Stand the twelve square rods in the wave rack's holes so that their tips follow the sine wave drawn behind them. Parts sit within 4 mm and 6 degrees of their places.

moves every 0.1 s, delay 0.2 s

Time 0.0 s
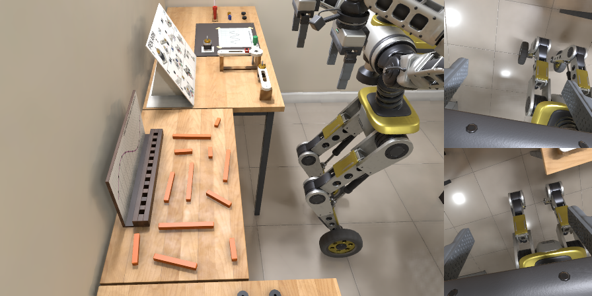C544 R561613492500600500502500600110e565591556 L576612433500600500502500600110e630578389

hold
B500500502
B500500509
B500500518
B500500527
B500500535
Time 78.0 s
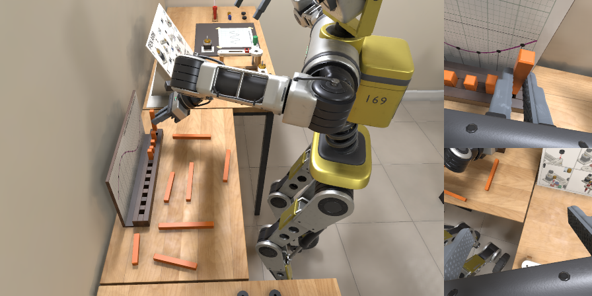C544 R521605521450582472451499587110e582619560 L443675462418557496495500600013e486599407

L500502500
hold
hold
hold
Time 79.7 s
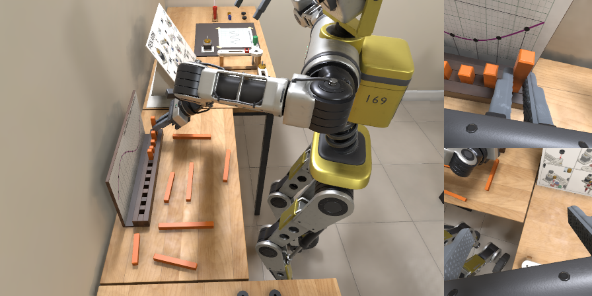C544 R521605521450582472451499587110e582619560 L443682462418557496495501600013e487604409

L500506500
L500504500
L500502500
L500501500
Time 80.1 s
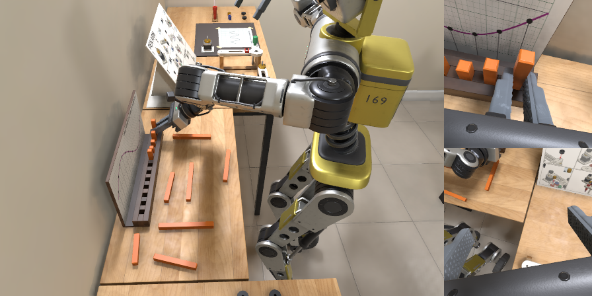C544 R521605521450582472451499587110e582619560 L444684462418557496495500600013e487605409

hold
hold
L500500500500500500514
L500500500500500500508
hold
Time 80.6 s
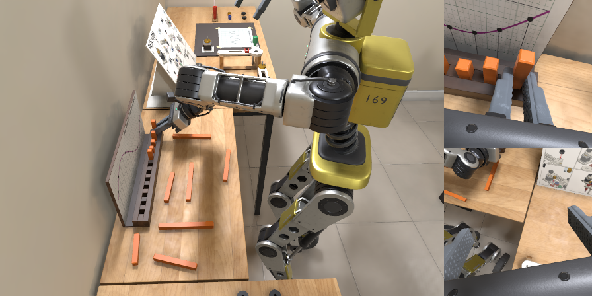C544 R521605521450582472451499587110e582619560 L444684462418557496495500600015e487606409

hold
hold
hold
L505497501
L510493501
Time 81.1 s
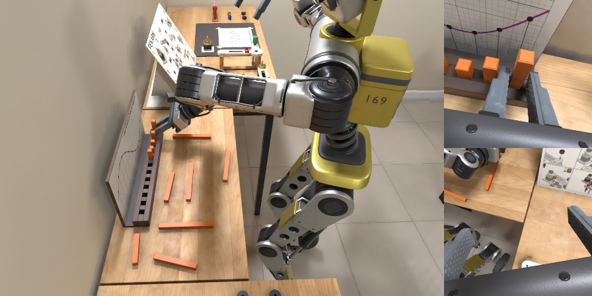C544 R521605521450582472451499587110e582619560 L444684462418557496495500600021e487606409

L516489500
L519487498501499500513
L520487492504496496500
L519489485508492493500
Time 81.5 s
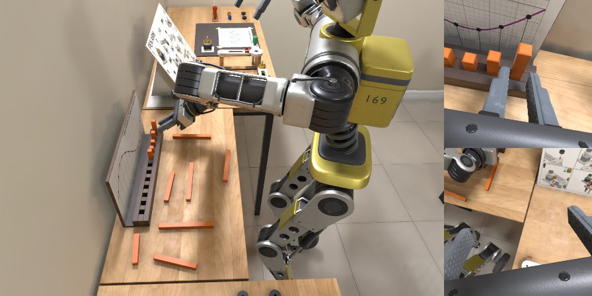C544 R521605521450582472451499587110e582619560 L450680462418557496495500600022e487602409

L516492479510490491500
L513495476511490491500
L511496475511490491500
L511497473511490490500
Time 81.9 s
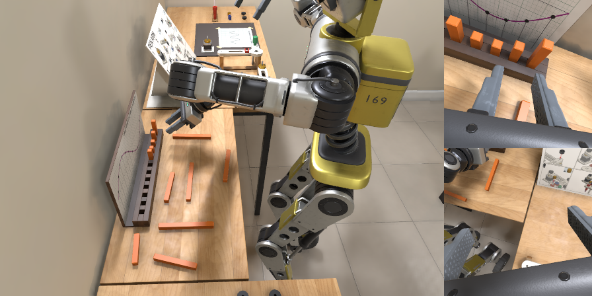C544 R521605521450582472451499587110e582619560 L457676454426567495482487597034e483598399

L509498471511490490500
L508498469511489491500e497494462
L507500468510489491500
L507501468510490491500
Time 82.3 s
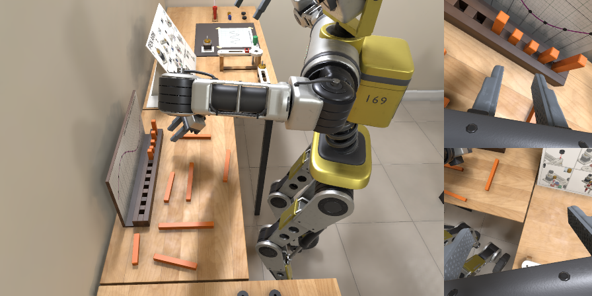C544 R521605521450582472451500587110e582619560 L462675441437578497464475590034e481595383

L506502468511490490500
L505500468511490490500
L505500468511490491500
L504500467511490491500
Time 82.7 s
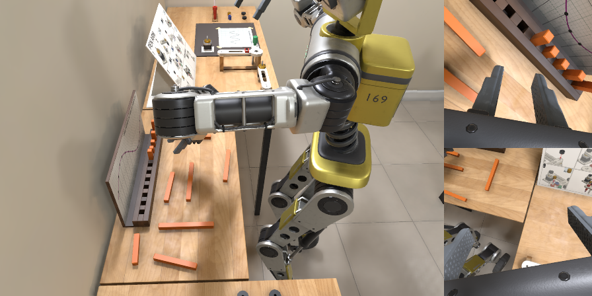C544 R521605521450582472451499587110e582619559 L465675427449586502447467578034e484595363

L502501467511490491500
L502501467511490491500
L502501467511490490500
L500500467510490490500
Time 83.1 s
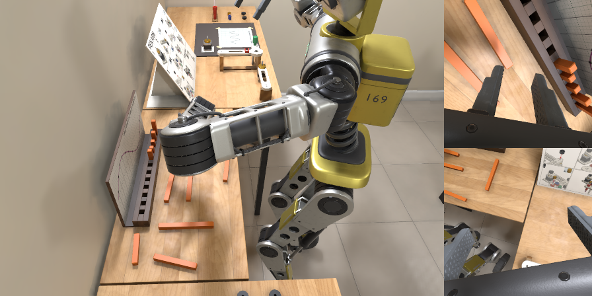C544 R521605521450582472451500587110e582619559 L466675413460591510432463563034e493596342

L499500468510490491500
L498501469511490491500
L497501468511490490500
L496501468511490491500
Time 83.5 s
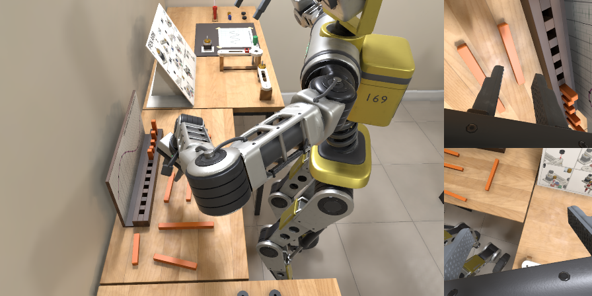C544 R521605521450582472451500587110e582619559 L466676399471593520418465545034e506597326

L495502469511490491500
L495502470511490490500
L494502470511490491500
L494503470511490491500
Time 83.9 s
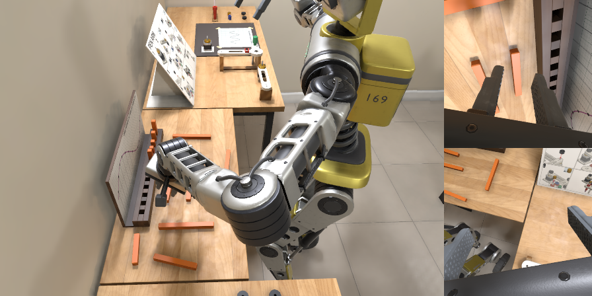C544 R521605521450582472451499587110e582619559 L464676385480592532408471526034e519598317

L493503470511490491500
L492503471511490490500
L491503471511490490500
L490503472511490491500
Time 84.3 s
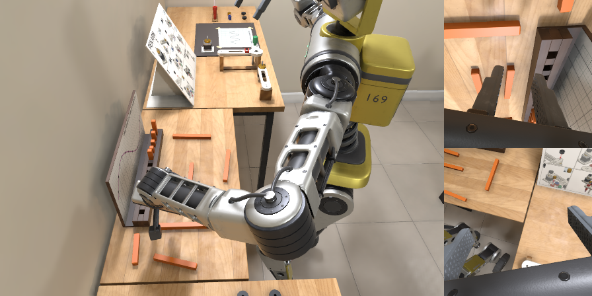C544 R521605521450582472451499587110e582619559 L461677372487588545402481508034e525599313

L489504473510490491500
L487506475510491491500
L484507478508493493500
L483509481505495495500
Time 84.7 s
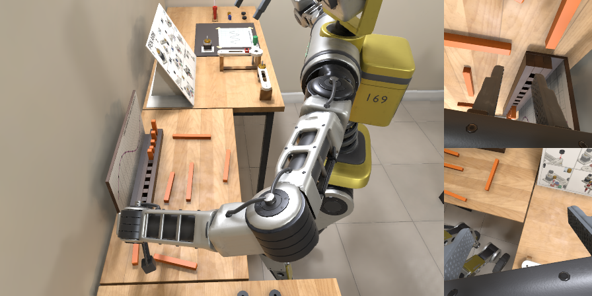C544 R521605521450582472451499587110e582619559 L457679360491582557401495491034e524600314

L483510487503497498500
L485511492
L489510497e485502510
L493508500
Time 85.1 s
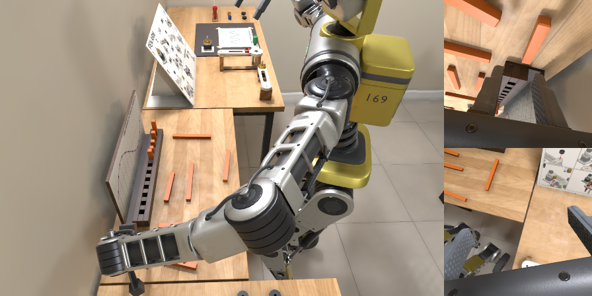C544 R521605521450582472451499587110e582619559 L450683354491578561401500486034e516603318

L496505501
L498503500
hold
hold
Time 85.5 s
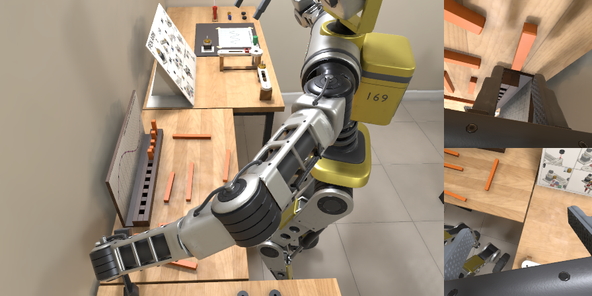C544 R521605521450582472451499587110e582619559 L447686354491579561401499486034e513603321

hold
L500505500e500506500
L501511500
L501513501
L500512501
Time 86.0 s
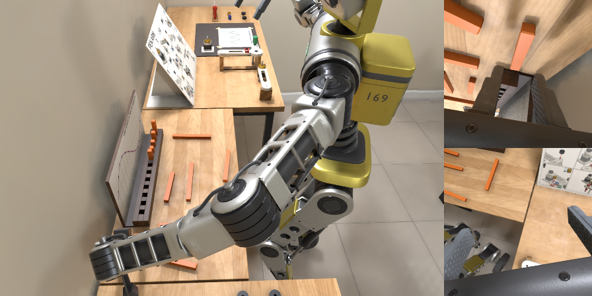C544 R521605521450582472451499587110e582619559 L447687354491579561401500486034e513605321

L500511501
L501510501
L500508501
L500505501
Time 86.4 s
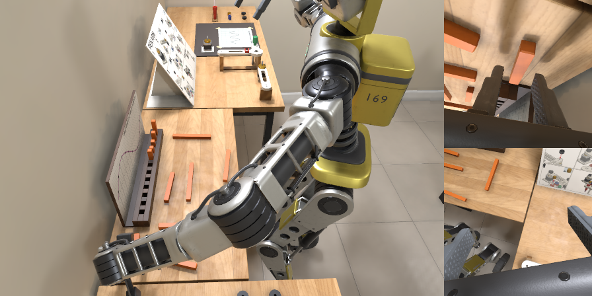C544 R521605521450582472451499587110e582619559 L448692354491579561401499486034e511607323

L499503501
L500502501
hold
hold
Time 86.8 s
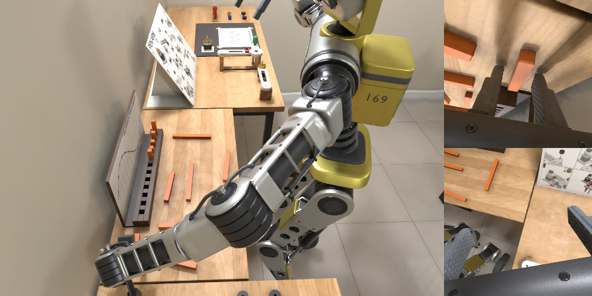C544 R521605521450582472451499587110e582619559 L447694355491579561401499486034e510608323

hold
L500500500500500500466
hold
hold
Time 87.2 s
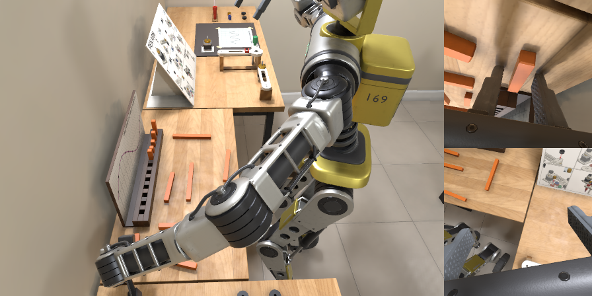C544 R521605521450582472451499587110e582619559 L448695355491579561401499486018e510608323

hold
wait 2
L503491500
L507482502499501500500
L512474505498502501500
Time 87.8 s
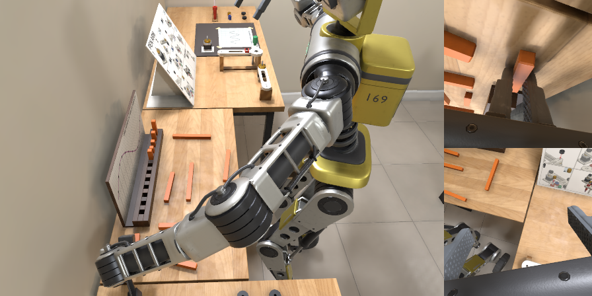C544 R521605521450582472451499587110e582619559 L448693355491579561401499486013e511607322

L515471509497503502500
L516472515494506505500
L516475521491510508500
L516479525490511509500
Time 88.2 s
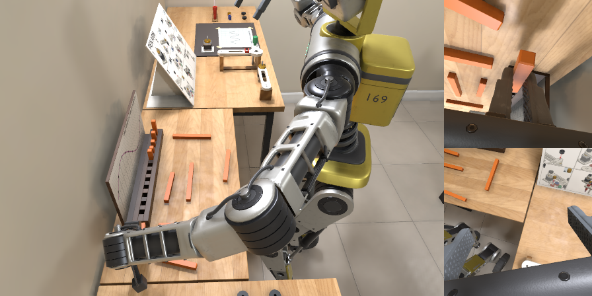C544 R521605521450582472451499587110e582619559 L454682359491582557401495492013e521601316

L514483527489510509500
L512487527489511509500
L510489527489511509500
L508492528490511509500
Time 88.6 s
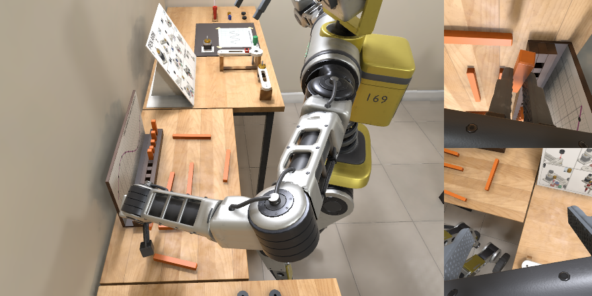C544 R521605521450582472451499587110e582619559 L460674370487589544402481510013e526599313

L507494529490511509500
L506495528489510509500
L504496527489510509500
L503497526489511509500e477494513
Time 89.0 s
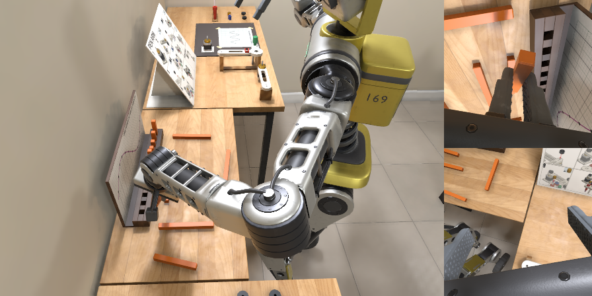C544 R521605521450582472451499587110e582619559 L463671383481593532409471529013e521599315

L503499526489511509500
L502498525489510509500
L501498523490510509500e476495519
Re496501502 L499498522490511510500
